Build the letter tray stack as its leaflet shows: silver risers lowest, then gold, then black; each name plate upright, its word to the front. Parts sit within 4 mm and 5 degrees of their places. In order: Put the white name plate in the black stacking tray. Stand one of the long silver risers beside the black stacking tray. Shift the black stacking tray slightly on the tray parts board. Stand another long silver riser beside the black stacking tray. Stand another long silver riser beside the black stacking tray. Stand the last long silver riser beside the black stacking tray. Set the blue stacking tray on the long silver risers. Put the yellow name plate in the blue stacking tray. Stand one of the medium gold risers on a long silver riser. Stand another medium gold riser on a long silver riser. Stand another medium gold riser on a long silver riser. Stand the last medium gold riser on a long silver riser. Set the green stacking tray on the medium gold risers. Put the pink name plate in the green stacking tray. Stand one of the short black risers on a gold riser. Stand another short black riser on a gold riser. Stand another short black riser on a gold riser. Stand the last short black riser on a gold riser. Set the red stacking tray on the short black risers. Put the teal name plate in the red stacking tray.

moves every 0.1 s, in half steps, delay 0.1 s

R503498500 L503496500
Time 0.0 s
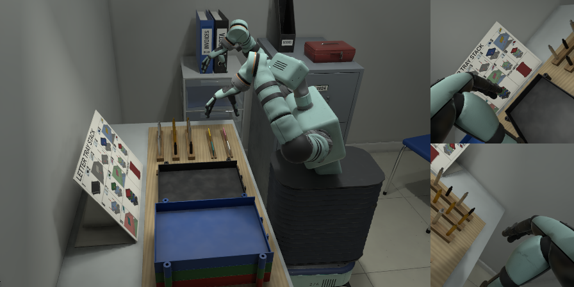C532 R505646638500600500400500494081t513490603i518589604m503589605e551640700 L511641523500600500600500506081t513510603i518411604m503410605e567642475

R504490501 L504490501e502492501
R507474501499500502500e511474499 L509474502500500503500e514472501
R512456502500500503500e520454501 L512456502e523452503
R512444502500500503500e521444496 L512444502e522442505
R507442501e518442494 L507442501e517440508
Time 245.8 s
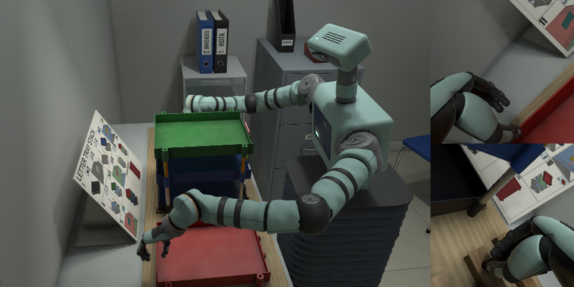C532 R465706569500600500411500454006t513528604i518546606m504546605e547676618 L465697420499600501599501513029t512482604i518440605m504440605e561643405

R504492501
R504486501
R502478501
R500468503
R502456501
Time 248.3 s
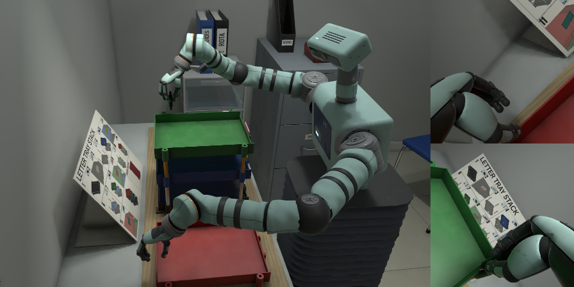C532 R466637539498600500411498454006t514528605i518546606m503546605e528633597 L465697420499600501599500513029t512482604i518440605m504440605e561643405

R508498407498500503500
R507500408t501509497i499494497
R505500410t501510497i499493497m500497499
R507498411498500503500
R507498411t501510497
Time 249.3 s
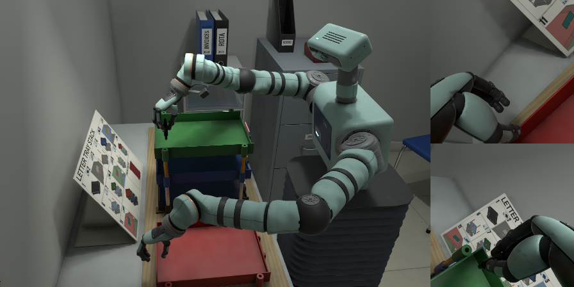C532 R467637489496600498411496454005t514529604i518546605m503546605e532622553 L465697420499600501599501513029t512482604i518440605m504440605e561642405

R504506475
R504508488
R504510501499500502500
hold
hold
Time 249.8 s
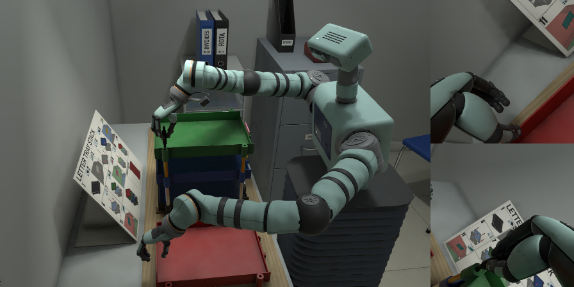C532 R467640483496600498411495454005t513529604i517546605m503546605e533623550 L465697420499600501599501513029t512482604i518440605m504440605e561643405

hold
hold
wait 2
R505498507
hold
hold
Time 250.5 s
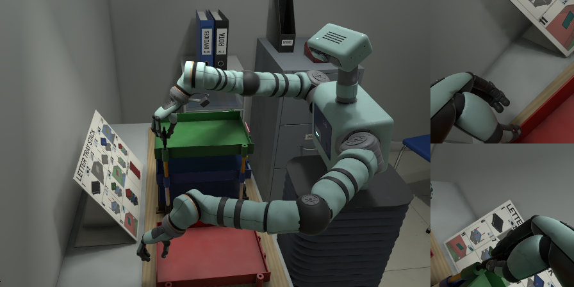C532 R467640484495600497411495454005t513529604i517546605m503546605e533623550 L465697420499600501599501513029t512482604i518440605m504440605e561643405

hold
hold
R503498502502500501500
R504500501504500501500
R504500501506500499500
R503498500504500501500
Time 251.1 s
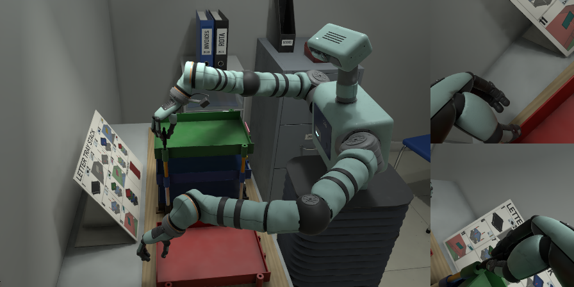C532 R467640484495600499411495454005t513529604i517546605m503546605e534623549 L465697420499600501599501513029t512482604i518440605m504440605e561642405

R504500501
R505502504
R503502505
R503502505t499510497i500493498m501496498
R505504504
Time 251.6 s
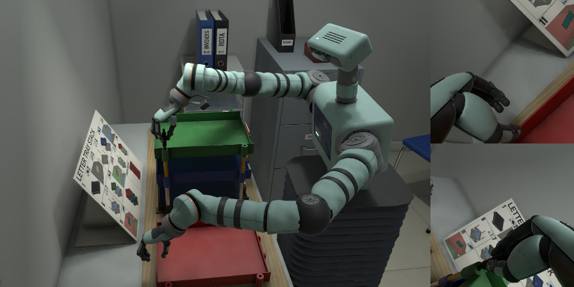C532 R467641483495600501411496454005t513529604i517546605m503546605e535623547 L465697420499600501599501513029t512482604i518440605m504440605e561642405

R505504504
R505504504
R505504504t500508497i499495498m500497498
R506504505
R506506505t500507498
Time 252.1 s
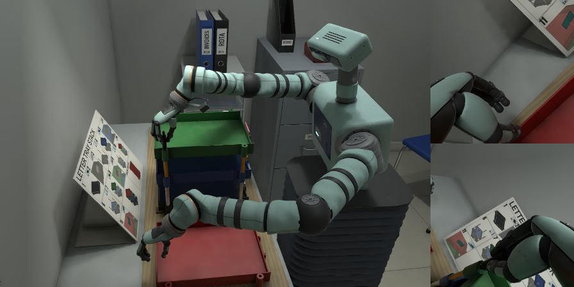C532 R467643483495600501411496454005t513528604i518546606m504546606e534624548 L465697420499600501599501513029t512482604i518440605m504440605e561642405

R505506504t500509498i500494498
R503504505t501510497m500496499
R503504505t501511497
R505506504
R505506504t501509497m501496498
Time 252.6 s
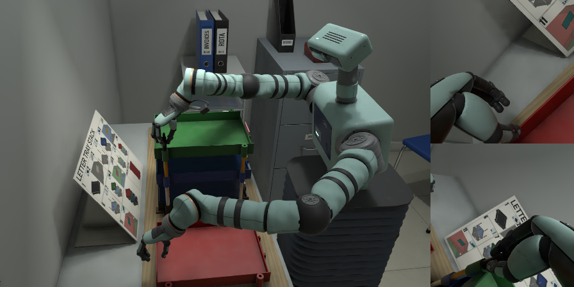C532 R467645483495600501411496454005t513529604i518546606m503546606e533626549 L466697420499600501599501513029t512482604i518440605m504440605e561642405

R502496504t501507498i499495498m501497498
hold
hold
hold
hold
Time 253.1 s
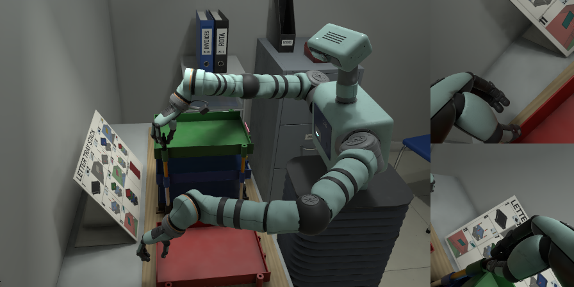C532 R467645483495600501411496454005t513529604i518546605m503547605e533626549 L465697420499600501599500513029t512482604i518440605m504440605e561643405

hold
Rt500504499i500497499m500498499
Rt500499500i500499500m500499500
Ri500501500m500501500
Rt500498500i500502500m500502500
Rt500498500i500503500m500503500
Rt500497500i500503500m500503500
Rt500492500i500510500m500510500
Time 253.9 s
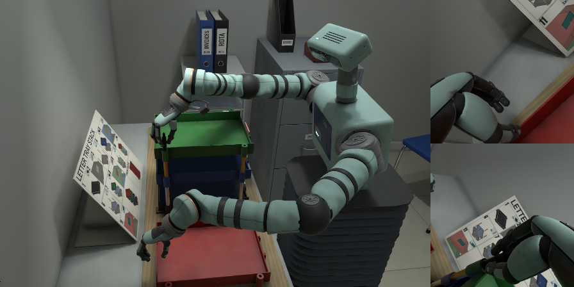C532 R467645483495600501411496454012t513525604i518549606m503550606e533626549 L465697420499600501599501513029t512482604i518440605m504440605e561643405

Rt500489500i500513500m500513500
Rt500492500
Rt500496500
hold
hold
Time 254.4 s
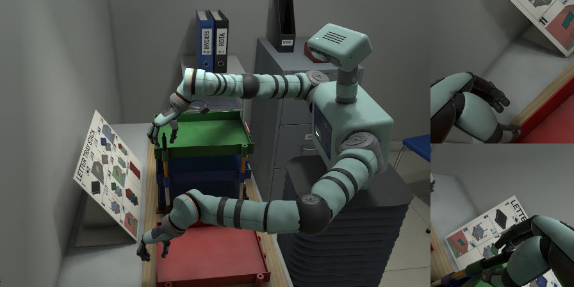C532 R467645483495600501411496454034t512516604i518562606m503563606e533626549 L465697420499600501599501513029t512482604i518440605m504440605e561642405

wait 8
R503488505
R504480508
R498480522
R490484538
R486488553
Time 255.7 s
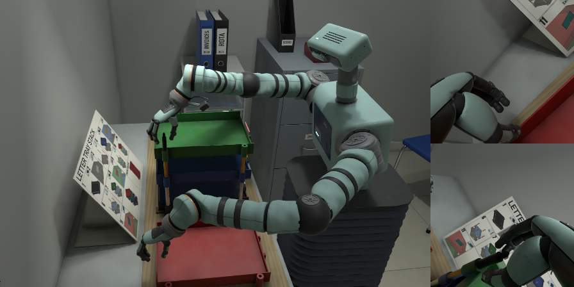C532 R466642486495600501411496454034t512516605i518562606m503563606e532624551 L466697420499600501599501513029t512482604i518440605m504440605e561642405

R487490564
R497492574
R510494584500500497500
R519496592
R524498596
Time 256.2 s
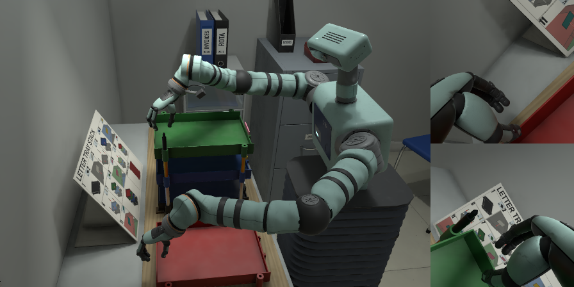C532 R464640505495600501411496454034t512516605i518562606m503563606e527631572 L465697420499600501599500513029t512482604i518440605m504440605e561642405

R525498597500500497500
R524496596499500494500
R525496594
R526496595
R525496597501500496500
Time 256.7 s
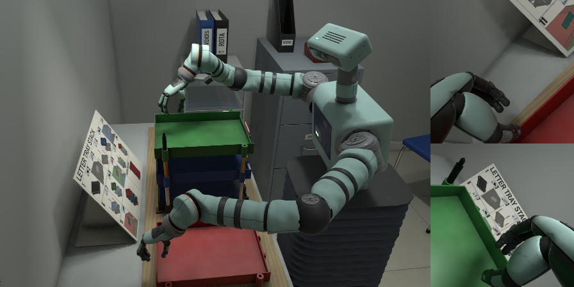C532 R471640531496600500411497454034t512516605i518562606m503563606e528636597 L465697420499600501599500513029t512482604i518440605m504440605e561643405

R524496598
R524498598
R524500598500500497500
R525506594499500494500
R526518587
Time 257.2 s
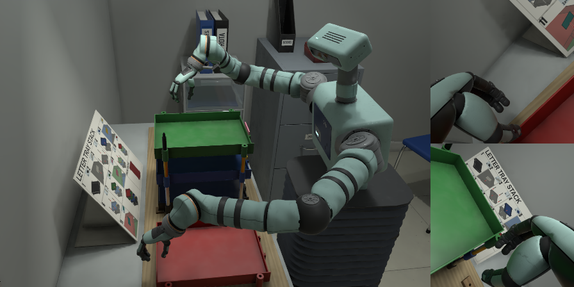C532 R477641558498600500411498454034t512516605i518562606m503563606e537639619 L465697420499600501599501513029t512482604i518440605m504440605e561643405

R520544565
R513570541
R508586522
R505590509e520566511
R505594504e519570502
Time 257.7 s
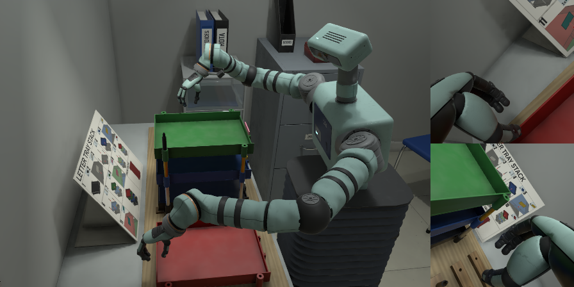C532 R481659570499600500411500454034t512516605i518562606m503563606e545653629 L465697420499600501599501513029t512482604i518440605m504440605e561643405

R502596504e520568501
R505596504
R508592503
R506584505
R503576505
